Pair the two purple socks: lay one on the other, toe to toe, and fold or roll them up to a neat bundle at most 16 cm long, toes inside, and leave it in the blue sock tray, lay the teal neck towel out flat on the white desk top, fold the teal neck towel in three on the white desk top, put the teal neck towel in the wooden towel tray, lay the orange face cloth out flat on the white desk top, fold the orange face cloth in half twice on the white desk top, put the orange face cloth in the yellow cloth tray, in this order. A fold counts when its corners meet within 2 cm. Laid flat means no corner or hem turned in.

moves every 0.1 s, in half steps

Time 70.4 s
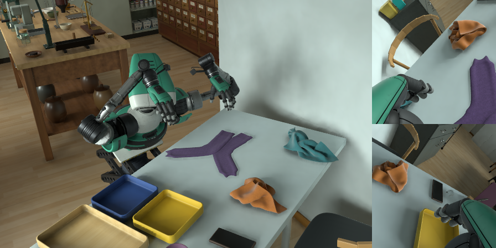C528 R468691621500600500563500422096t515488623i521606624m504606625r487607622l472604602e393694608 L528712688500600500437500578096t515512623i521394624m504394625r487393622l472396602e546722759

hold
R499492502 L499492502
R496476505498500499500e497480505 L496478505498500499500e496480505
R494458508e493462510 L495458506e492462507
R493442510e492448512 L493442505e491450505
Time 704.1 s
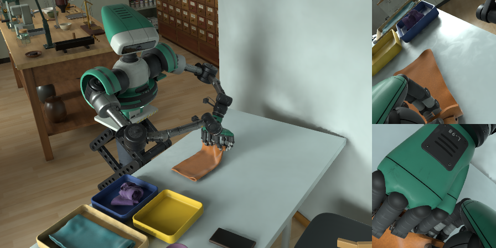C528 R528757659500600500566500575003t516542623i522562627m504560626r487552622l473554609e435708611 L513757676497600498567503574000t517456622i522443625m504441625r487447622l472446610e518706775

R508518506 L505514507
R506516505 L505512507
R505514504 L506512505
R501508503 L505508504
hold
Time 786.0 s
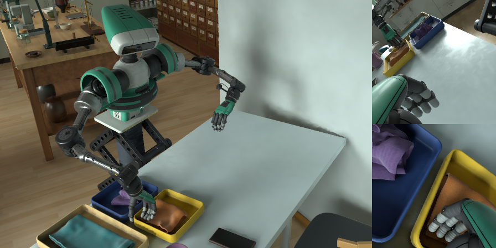C528 R439758546476594475564534569044t515517624i521577625m504577626r488577622l473579610e374698591 L528744691490599490567514573046t515484624i521423625m504423625r487422622l473421610e516698785

R495500497
R495500497
R495500497
R497498496
R497498496
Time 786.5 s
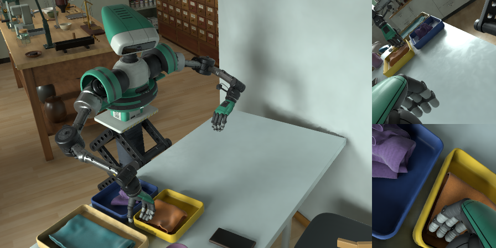C528 R438758545476594475563534569044t515517624i521577625m504576626r488577622l473579610e374698591 L528744691490599490567514573046t515484624i521423625m504423625r487422622l473421610e516698785

hold
R498500499
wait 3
R500498500
R500494500
R502490501
R502488501
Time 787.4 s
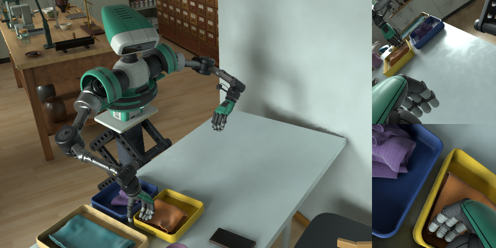C528 R437758545476594475563534569044t515517624i521577625m504576626r488577622l473579610e374697591 L528744691490599490567514573046t515484624i521423625m504423625r487422622l473421610e516698785

R500486500
R501482498
R504478495501506498500
R510476494501512498500
R517472488502518496500e509490495
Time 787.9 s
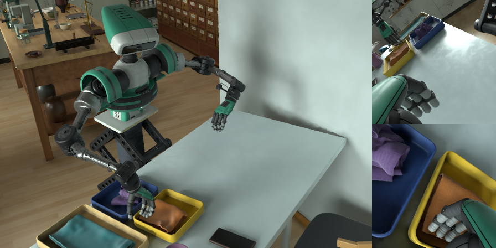C528 R438753544476594477566533567044t515517624i521577625m504576626r488577622l473579610e374696591 L528744691490599490567514573046t515484624i521423625m504423625r487422622l473421610e516698785

R521468484503524495500
R525464481503528493500
R525468481506530492500
R525468481503528493500
R522470482503528493500
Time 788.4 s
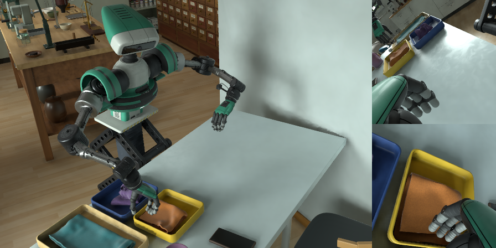C528 R444745540477596485582527551044t515517624i521577625m504576626r488577622l473579610e378695589 L528744691490599490567514573046t515484624i521423625m504423625r487422622l473421610e516698785

R521472484503528493500
R519474483503528493500
R519474480503528495500
R519474478501528494500
R520474481502530492500
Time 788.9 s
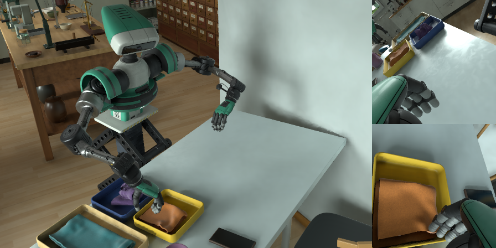C528 R449739536479598493592522532044t515517624i521577625m504576626r488577622l473579610e382694588 L528744691490599490567514573046t515484624i521423625m504423625r487422622l473421610e516698785

R518476482502528492500
R510486489500520496500
R504494495499508497500
hold
hold
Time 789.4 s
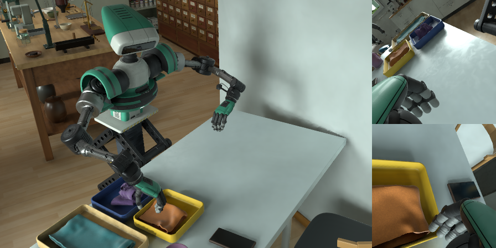C528 R452736533483598497597517517044t515517624i521577625m504576626r488577622l473579610e382694588 L528744691490599490567514573046t515484624i521423625m504423625r487422622l473421610e516698785

hold
R484492519501504498500t500497500i500503500m500503500r500503500l500503500 L497492507501492498500t500503500i500497500m500497500r500497500l500497500
R470486539500510496500i500502500l500502500 L495482515501484498500
R459482551500514496500t500495500i500505500m500505500r500505500l500505500 L495478520503478499500t500505500i500495500m500495500r500495500l500495500
R459482553500514496500t500498500i500502500m500502499r500502500l500502500 L495478520503478499500t500502500i500498500m500498500r500498500l500498500
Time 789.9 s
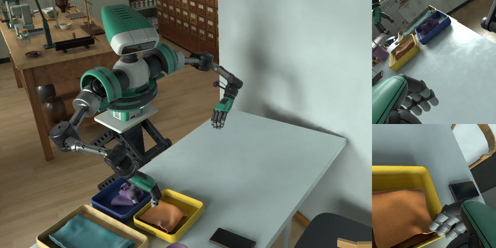C528 R447733541485599497598515510051t515514624i521580625m504580626r488581622l473583610e370691590 L527741693492599491559512580053t515487624i521419625m504419625r487419622l473416610e514693790

R460484550503514495500t500495500i500505500m500505499r500505500l500505500 L496480518504478497500t500505500i500495500m500496500r500495500l500496500
R464484547503514495500t500498500i500502500m500501500r500502500l500501500 L496480518502478496500t500502500i500498500m500498500r500498500l500499500
R464482547503514495500t500494500i500506500m500506500r500506500l500505500 L496480518501478498500t500505500i500495500m500495500r500495500l500496500
R462480551501514494500t500498500i500502500m500502500r500502500l500501500e444374533 L495480520503478499500t500502500i500499500m501498500r500499500l500499500
R459482551501514494500t500494500i500506500m500506500r500506500l500503499 L495478520503478499500t500506500i500494500m501494500r500495500l500495499
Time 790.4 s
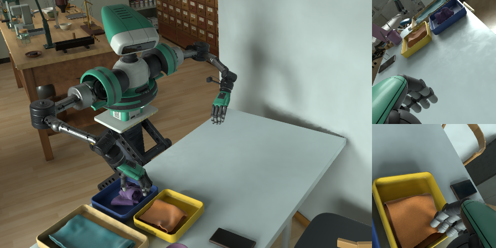C528 R438729553489599499599511499062t515509624i521585626m504585625r488586622l473588609e352669597 L526736698496600492543509590062t515492624i521415625m504415625r487414622l472412610e510681798

R459484549501514494500t500498500i500502500m500502500r500502500 L498478519503478499500t500502500i500498500m500498500r500498500l500499500
R459486547502514496500t500493500i500506500m500506500r500506500l500506498 L498480519503478499500t500506500i500494500m500494500r500494500l500494498
R464484542502514496500 L497480516503480499500
R477490529502510496500 L497488510503488499500
L498494504
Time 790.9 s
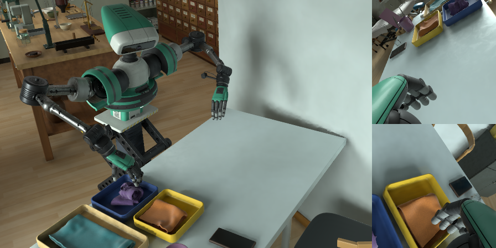C528 R430726563493600500599507488075t515502624i521591626m504592625r488592622l473593608e344649608 L526732702498600494529507595074t515498624i521409625m504408625r487408622l472406608e506668802

hold
R501500498
hold
R494494508t500498500i500503500m500503500r500503500l500502499
R483488521
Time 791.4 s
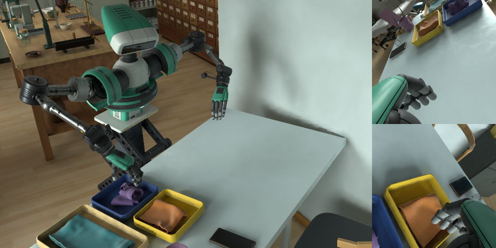C528 R429725564493600501599507488077t515501624i521593626m503593625r488593622l473594607e344649608 L526732702498600494529507595074t515498624i521409625m504408625r487408622l472406608e506668802

R474482532t500495500i500505500m500505500r500505500l499503499
R471480537l500502500
R471478537t500495500i500504500m501505500r500505499l500503499
R471478537i500503500l500503499
R471478537t500496500i500504500m500505500r500505500l499505498
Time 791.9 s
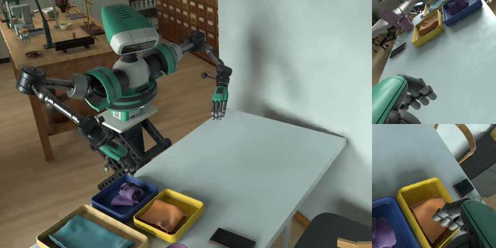C528 R422720573493600500599507488090t514494624i521599626m504599625r488600621l473598606e339642618 L526732702498600494529507595074t515498624i521409625m504408625r487408622l472406608e506668802

R473480538m500503500
R472480540t501496499i500504499m500505500r500504500l499505498e485478548
R472478540m500503500
R476482531r500502500l500502499
R488490516
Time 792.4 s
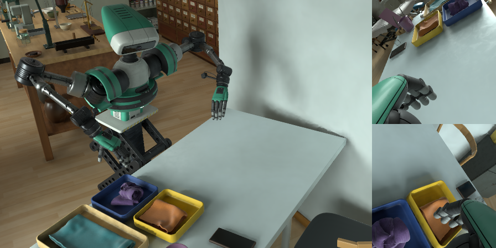C528 R416716582493600500599507488096t515490623i521604625m504604625r488605622l472602604e334637631 L526732702498600494529507595074t515498624i521409625m504408625r487408622l472406608e506668802

Rt500499500
hold
hold
hold
hold
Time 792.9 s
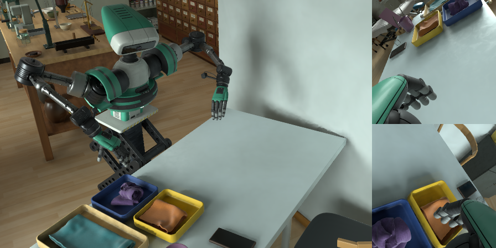C528 R416716582493600501599507488096t515489623i521604625m504604625r488605622l472603603e334637631 L526732702498600494529507595074t515498624i521409625m504408625r487408622l472406608e506668802

hold
hold
hold
hold
hold
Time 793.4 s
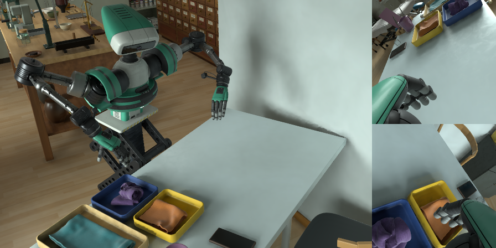C528 R416716582493600501599507488096t515489623i521604625m504604625r488605622l472603603e334637631 L526732702498600494529507595074t515498624i521409625m504408625r487408622l472406608e506668802

hold
hold
hold
hold
hold
R500498500
done
